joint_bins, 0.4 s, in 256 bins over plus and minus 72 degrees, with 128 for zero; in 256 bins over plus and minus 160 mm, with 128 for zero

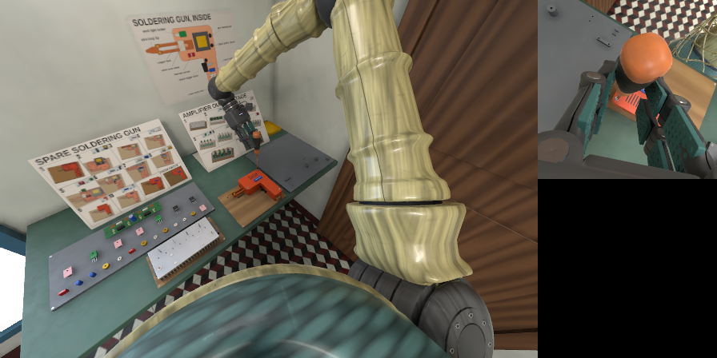R joints 131 18 25 89 -39 -91 1, 715 -257 1010, -51 -30 -80, -49 87 -1, 32. Torso joints 607. Base. Head -27 47. Camera 122 -37 1455, 61 -30 -73, -45 -89 0

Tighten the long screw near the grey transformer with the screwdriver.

127 128 128 128 128 129 128 0 128 128 128 128 128 128
